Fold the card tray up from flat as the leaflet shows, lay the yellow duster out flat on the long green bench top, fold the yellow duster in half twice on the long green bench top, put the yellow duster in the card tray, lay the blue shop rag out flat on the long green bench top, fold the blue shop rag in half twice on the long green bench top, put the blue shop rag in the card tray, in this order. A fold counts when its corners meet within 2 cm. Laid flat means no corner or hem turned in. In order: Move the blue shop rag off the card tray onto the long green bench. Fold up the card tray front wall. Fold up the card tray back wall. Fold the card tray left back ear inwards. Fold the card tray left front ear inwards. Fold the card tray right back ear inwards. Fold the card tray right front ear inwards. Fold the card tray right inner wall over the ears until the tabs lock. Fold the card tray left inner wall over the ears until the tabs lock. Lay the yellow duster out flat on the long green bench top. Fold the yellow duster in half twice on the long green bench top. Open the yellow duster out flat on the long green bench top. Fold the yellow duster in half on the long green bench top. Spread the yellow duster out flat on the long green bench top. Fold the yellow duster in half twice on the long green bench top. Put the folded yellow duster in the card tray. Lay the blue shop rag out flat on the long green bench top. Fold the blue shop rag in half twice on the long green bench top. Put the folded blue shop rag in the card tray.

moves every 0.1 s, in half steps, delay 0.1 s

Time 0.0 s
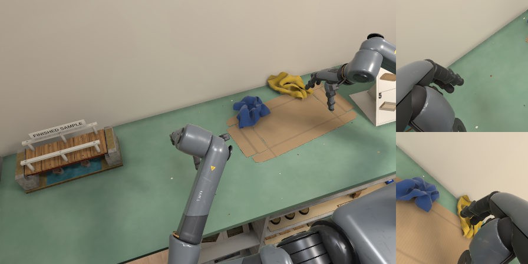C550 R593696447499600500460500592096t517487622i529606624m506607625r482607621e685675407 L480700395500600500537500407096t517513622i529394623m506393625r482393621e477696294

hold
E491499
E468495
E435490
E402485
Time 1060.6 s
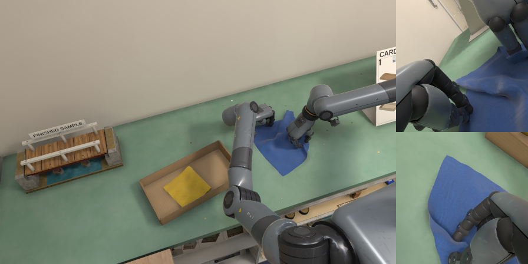C550 R584749438530595509410531471005t517529624i525558625m506544575r487540567e667658416 L555750463529594518420534450000t515455623i524448625m506455563r486457556e517713356

Rt500505500i500495500
Rt500505500i500494500
Rt500505500i500495499
Rt500505500i500494499
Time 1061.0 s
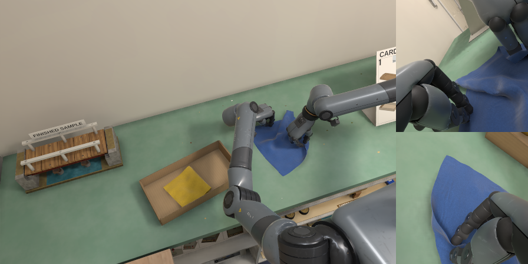C550 R584749438530595509410531471000t517535624i524553625m506544575r487540567e667658416 L555750463529594518420534450000t515455623i524448625m506455563r486457556e517713356

Rt500505500
Rt500507500
Rt500508499
Rt501506498
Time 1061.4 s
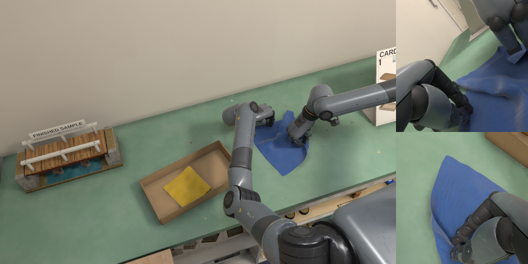C550 R584749438530595509410531471000t516537625i524552625m506544575r487540567e667658416 L555750463529594518420534450000t515455623i524448625m506455563r486457556e517713356

Rt502512496i499489496m500500498r500500498
Rt503518494i499483493m500500497r500500497
Rt503520493i499481492
Rm500500497r500500497
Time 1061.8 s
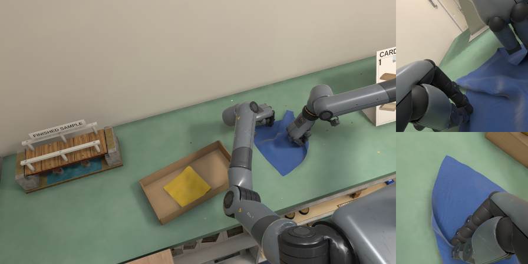C550 R584749438530595509410531471000t515540624i524550625m506544573r487541565e667658416 L555750463529594518420534450000t515455623i524448625m506455563r486457556e517713356

Rm500500497r500500497
Rt506518493i499484492m500500497r500500497
Rm500500497r500500497
Rt507515495m500500497r500500497
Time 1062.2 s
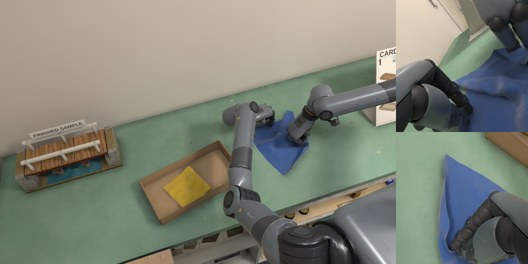C550 R584749438530595509410531471000t511545622i523545623m506544569r487541561e667658416 L555750463529594518420534450000t515455623i524448625m506455563r486457556e517713356

Ri499488494m500500497
Rm500500497r500501497
Rm500500497
Rm500500497
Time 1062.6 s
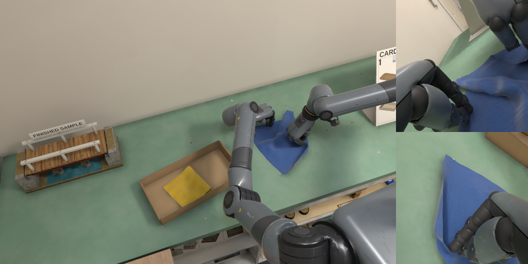C550 R584749438530595509410531471000t509547622i523543622m506545568r487541558e667658416 L555750463529594518420534450000t515455623i524448625m506455563r486457556e517713356

Rm500500497r500501499
hold
Rr500501499
hold
Rm500499498
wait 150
R502492501498508504500
R504482500498516506500
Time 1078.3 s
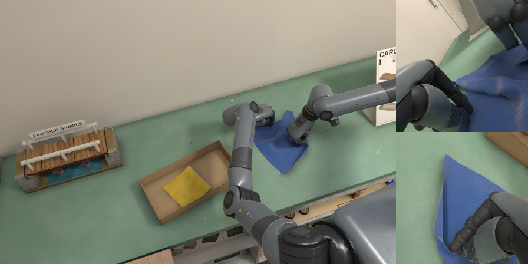C550 R584749438530595509410531471000t509547622i523543622m506546565r486543556e667658416 L555750463529594518420534450000t515455623i524448625m506455563r486457556e517713356

R509474499500524506500e527478487
R512468498499530508500
R512470496499532508500
R512476496499532508500
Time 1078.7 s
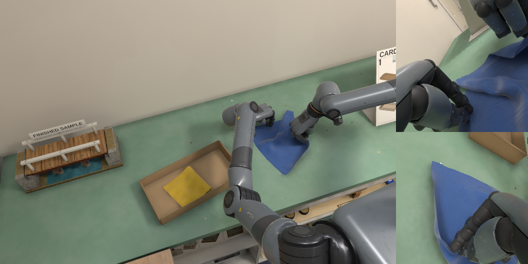C550 R586744438526596504405526486000t509547622i523543622m506546565r486543556e673655414 L555750463529594518420534450000t515455623i524448625m506455563r486457556e518712356

R512480498501534509500
R512484498501534509500
R513490495501534507500
R513490495503534508500
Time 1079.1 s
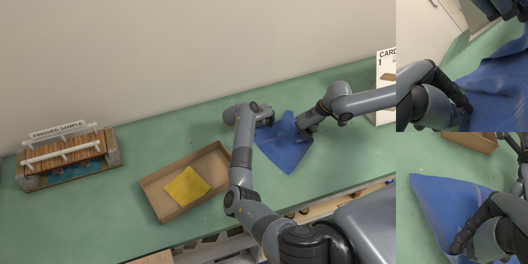C550 R588739437520598498403520510000t511549621i523540621m506546565r486543556e680652409 L555750463529594518420534450000t515455623i524448625m506455563r486457556e518712356

R511488494502532510500
R509488493502532510500
R510490496501532507500
R510490496501534507500
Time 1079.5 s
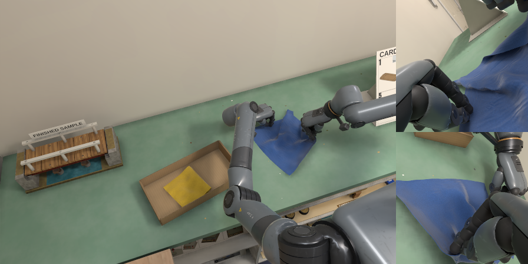C550 R591737435513599496407513534000t511549621i523540621m506546565r486543556e687653405 L555750463529594518420534450000t515455623i524448625m506455563r486457556e518712356

R512492496503534508500
R510496496504534506500
R509498495502534505500e511502489
R509498495503534503500
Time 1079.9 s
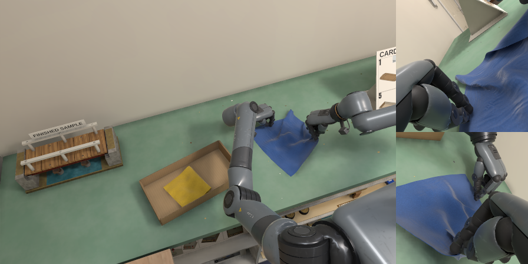C550 R593735434507600496418508557000t511549621i523540621m506546565r486543556e692654401 L555750463529594518420534450000t515455623i524448625m506455563r486457556e518712356

R509498495503534503500
R509500495503534503500
R509502495503534503500
R509502495504532502500
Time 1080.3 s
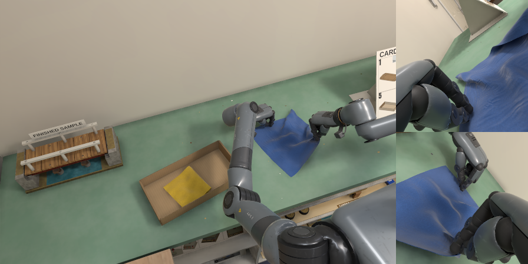C550 R595734433503600497435504576000t511549621i523540621m506546565r486543556e693655400 L555750463529594518420534450000t515455623i524448625m506455563r486457556e517713356

R509502495504530502500
R506500496504528502500
R503502497501522503500e490492509
R503502499502514501500e488480508
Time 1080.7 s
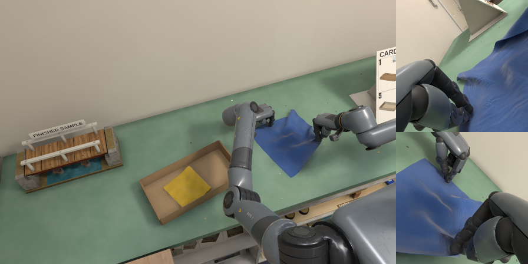C550 R597735431500600499454501589000t511549621i523540621m506546565r486543556e693657401 L555750463529594518420534450000t515454623i524448625m506455563r486457556e517713356

R503500499502508501500
hold
L500504500t503493498
hold
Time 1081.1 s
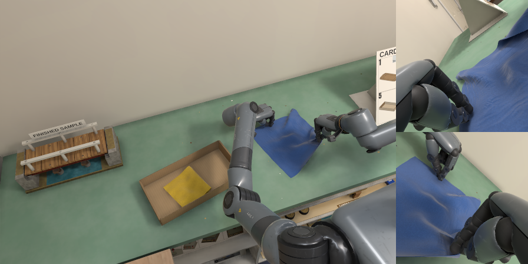C550 R597735431499600500461500592000t511549621i523540621m506546565r486543556e692655402 L555750463529594518420534450000t514454623i524448625m506455563r486457556e517713356

hold
hold
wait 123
R504504502496508498500e491488505
R509506499494516498500
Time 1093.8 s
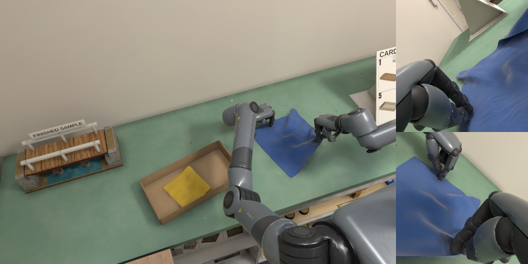C550 R597735431499600500461500592000t511549621i523540621m506546565r486543556e692655402 L555750463529594518420534450000t514454623i524448625m506455563r486457556e517713356

R512508498490522498500
R514510497488528497500e487494510
R518510499488532497500
R518512499486532496500
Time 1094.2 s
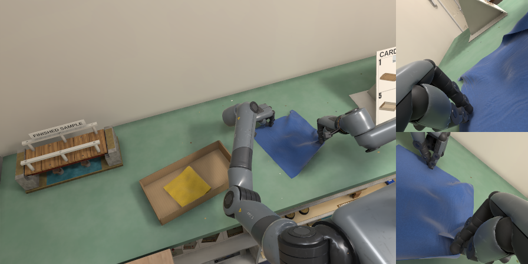C550 R600736430500600492479508597000t511549621i523540621m506546565r486543556e689653403 L555750463529594518420534450000t514454623i524448625m506455563r486457556e517713356

R519516497486532496500
R517516496488532497500
R518520494489532500500
R520522493488532502500
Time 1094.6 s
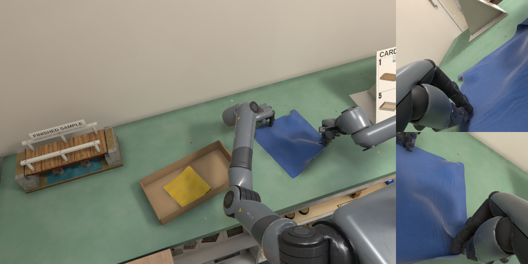C550 R604740429499599483503517598000t511549621i523540621m506546565r486543556e687653405 L555750463529594519420534450000t514454623i524448625m506455563r486457556e518713356

R520522493489530500500
R516520494491526501500
R512516496494520500500
R509512499496514500500
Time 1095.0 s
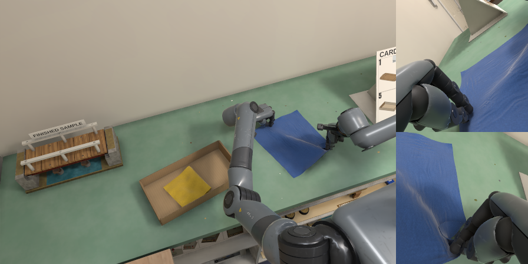C550 R608744427493597477523524594000t511549621i523540621m506546565r486543556e687655405 L555750463529594519420534450000t514454623i524448625m506455563r486457556e518713356

R504506500497508501500
R500502500
hold
hold
hold
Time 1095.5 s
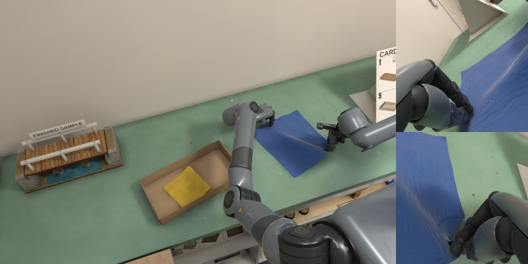C550 R608745426492597476528526592000t511549621i523540621m506546565r486543556e687656405 L555750463529594519420534450000t514454623i524448625m506455563r486457556e518713356

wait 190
R502510501497500501500
R504520500495500502500e497500501
R504524500493500501500
R502522501493500501500
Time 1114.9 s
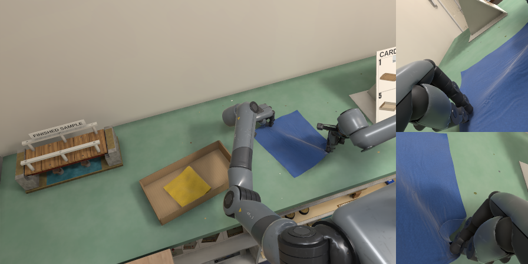C550 R609747426491596474528528592000t511549621i523540621m506546565r486543556e687656405 L555750463529594519420534450000t514454623i524448625m506455563r486457556e518713356

R502514501
hold
hold
hold
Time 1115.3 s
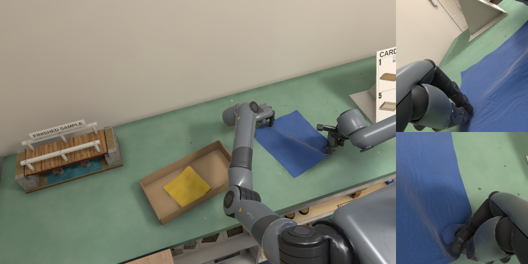C550 R609750426491595471527531591000t511549621i523540621m506546565r486543556e687656406 L555750463529594519420534450000t514454623i524448625m506455563r486457556e518712356

hold
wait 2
R499496497
R498492495t507505498i500497498m500499500r500500502
R495490496t504491501i501512503m500500502r500499505
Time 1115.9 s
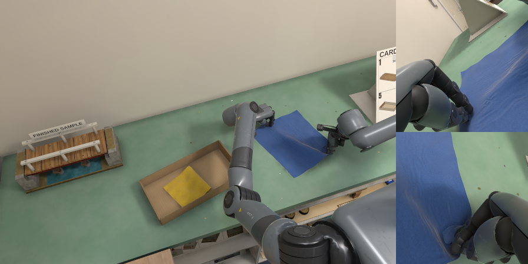C550 R609750426491595471528531591000t511549621i523540621m506546565r486543556e687656406 L555750463529594518420534450000t514454623i524448625m506455563r486457556e518712356

R495490496t502479502i502523505m500499505r500498507
R497492497t501476502i502527505m500498509r500499506
R499494497t503471504i503534505r500499505
R502502501t506495503i500506502r500499504 L500500500
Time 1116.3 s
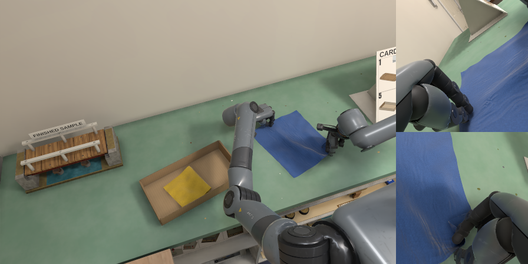C550 R608748425490595471527531591004t512531623i525560625m506544571r487541563e687656406 L555750463529594519420534450000t514454623i524448625m506455563r486457556e518712356

Rt504508501i499493500m500500502
Ri499486500
Rt500508499
Rt500504499
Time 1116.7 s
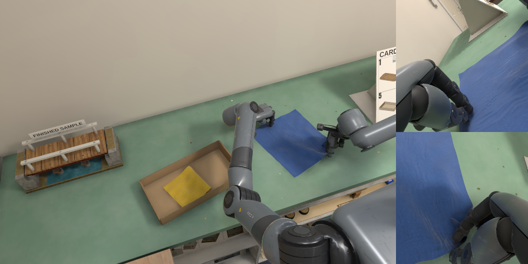C550 R608748425491595471528531591000t517534624i524558625m506544575r487540567e687656405 L555750463529594518420534450000t514454623i524448625m506455563r486457556e518713356

Ri500499500
hold
hold
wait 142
R498494499500498500500
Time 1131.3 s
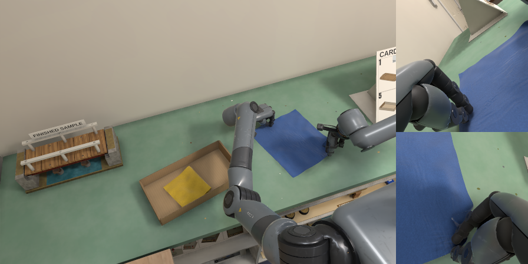C550 R608748425491595471528531591000t517537623i524556625m506544575r487540567e687656405 L555750463529594518420534450000t514454623i524448625m506455563r486457556e518712356

R496488498502496501500
R494480498503494499500
R494476498504490500500
R492474499506484500500
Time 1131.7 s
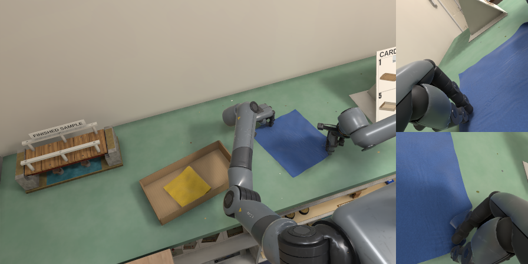C550 R608745425492596472524529592000t517537623i524556625m506544575r487540567e687655405 L555750463529594518420534450000t514454623i524448625m506455563r486457556e518712356

R488478502507478499500
R490482504507476499500
R491484505509480499500
R494488504507484499500
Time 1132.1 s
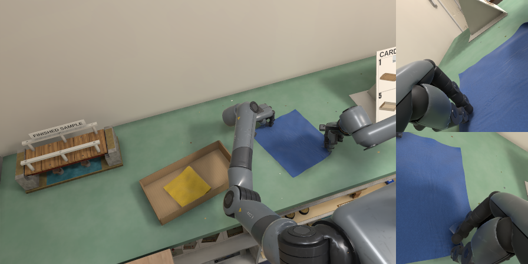C550 R606741425496597476510524597000t517537623i524556625m506544575r487540567e688653404 L555750463529594518420534450000t514454623i524448625m506455563r486457556e518712356

R494492504504488500500
hold
hold
R500498500
hold
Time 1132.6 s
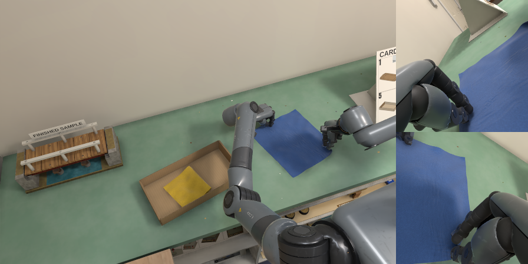C550 R605739426498598479503521598000t517537623i524556625m506544575r487540567e689653404 L555750463529594518420534450000t514454623i524448625m506455563r486457556e518712356

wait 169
L500502500
L500504500
hold
hold
hold
hold
hold
hold
hold
hold
R499500502500492500500t500499500i500501499e498492499
R498500504498482499500t500493500i501507499
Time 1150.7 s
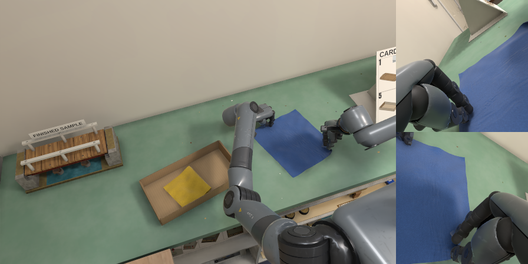C550 R605739426498598479503521598000t517537623i524556625m506544575r487540567e689653404 L555750463529594518420534450000t514454623i524448625m506455563r486457556e518712356

R497500507498474499500t500488501i501512500
R496500509496470498500t500484500i502517500
R495498511496468498500t500485500i501515500
R496498509496468498500i501510500
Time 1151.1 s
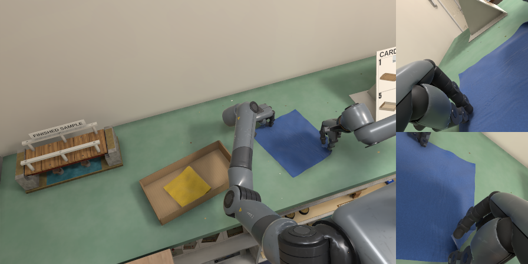C550 R605739427503597477486523596012t517527624i525567625m506544575r487540567e690651403 L555750463529594518420534450000t514454623i524448625m506455563r486457556e518712356

R498500510496468498500t500494500
R498500510496466500500
R496500509496466500500
R496500509496468498500
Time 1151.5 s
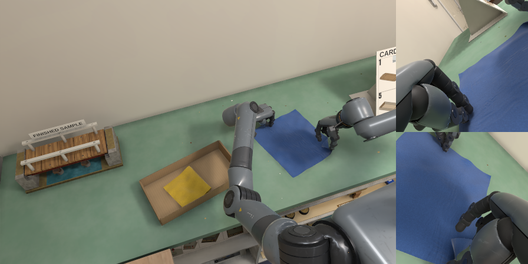C550 R604739430510597476463526589027t517516624i526577625m506544575r487540567e691651402 L555750463529594518420534450000t514454623i524448625m506455563r486457556e518712356

R496500509496468498500
R498500510496468498500
R499502513496468498500
R499502513496466498500
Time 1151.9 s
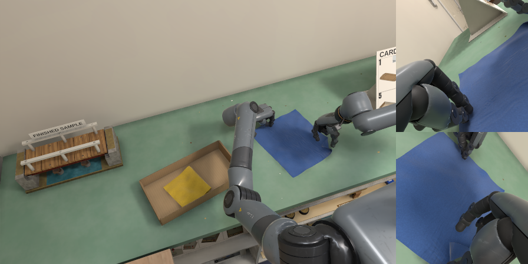C550 R604739432517596477443529577028t517516624i526577625m506544575r487540567e690650402 L555750463529594518420534450000t514454623i524448625m506455563r486457556e518712356

R502502512498466499500e492490503
R504504512499468497500
R504506512499468497500
R503506514499466497500
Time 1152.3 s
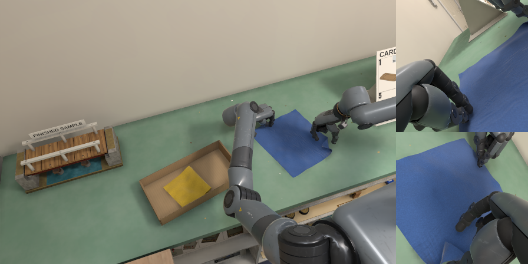C550 R604739434524595480426531560028t517516624i526577625m506544575r487540567e689648403 L555750463529594518420534450000t514454623i524448625m506455563r486457556e518712356

R503504514499466497500
R504506512499468497500
R502510510498470499500
R502514510498474499500
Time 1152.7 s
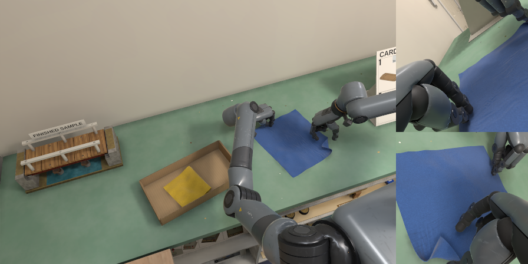C550 R605740438530594486414533539028t517516624i526577625m506544575r487540567e687648404 L555750463529594518420534450000t514454623i524448625m506455563r486457556e518712356

R503516508499482497500
R502516505499488497500
R501510503
hold
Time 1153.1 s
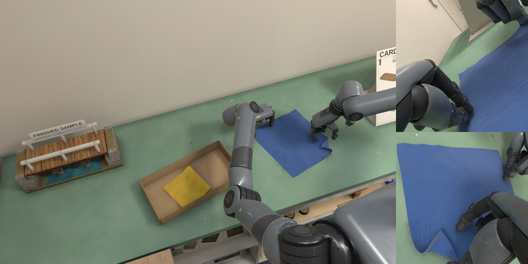C550 R605744439533594489410534526028t517516624i526577625m506544575r487540567e685650406 L555750463529594518420534450000t514454623i524448625m506455563r486457556e518712356

hold
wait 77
R500502500
R500506500
R500508500
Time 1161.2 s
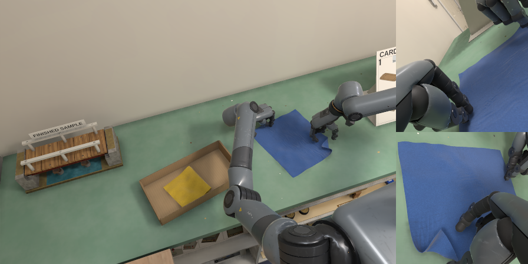C550 R605744439533594490410534525028t517516624i526577625m506544575r487540567e685650406 L555750463529594518420534450000t514454623i524448625m506455563r486457556e518712356

R502508501
R502508501
R500506500
R499504502
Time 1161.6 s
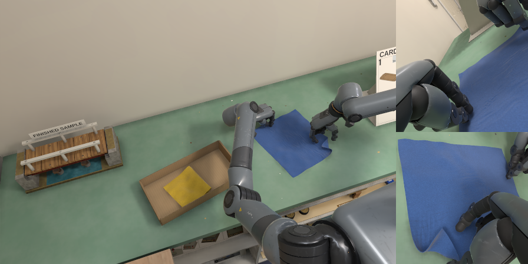C550 R606746439533594490410534525028t517516624i526577625m506544575r487540567e684651407 L555750463529594518420534450000t514454623i524448625m506455563r486457556e518712356

R499504502
R500504500
R500504500
hold
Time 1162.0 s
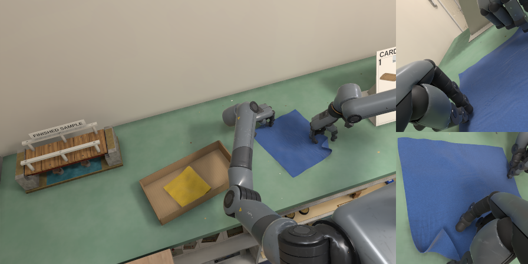C550 R606747439533594490410534525028t517516624i526577625m506544575r487540567e684651407 L555750463529594518420534450000t514454623i524448625m506455563r486457556e518712356

hold
R500502500
hold
R500502500
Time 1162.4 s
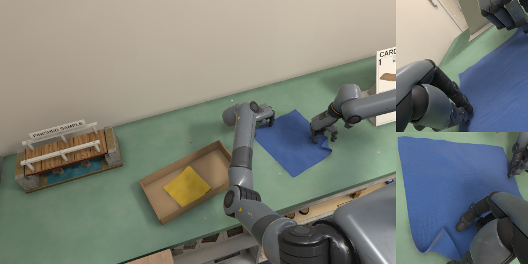C550 R606747439533594490410534525028t517516624i526577625m506544575r487540567e684651407 L555750463529594518420534450000t514454623i524448625m506455563r486457556e518712356

R499502502
R499504502
hold
R500500500
hold
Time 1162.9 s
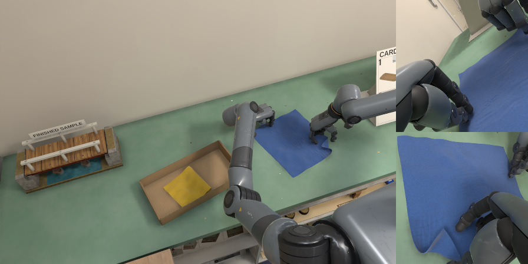C550 R605748439533594490410534525028t517516624i526576625m506544575r487540567e684651407 L555750463529594518420534450000t514454623i524448625m506455563r486457556e518712356

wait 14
R503500499
R505498498
R508498497
R508500497
R510500496
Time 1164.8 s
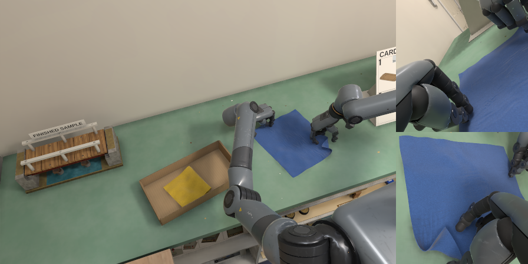C550 R606747439533594490410534525028t517516624i526577625m506544575r487540567e685651406 L555750463529594518420534450000t514454623i524448625m506455563r486457556e518712356

R510500496
R510500496
R510502496
R510502496
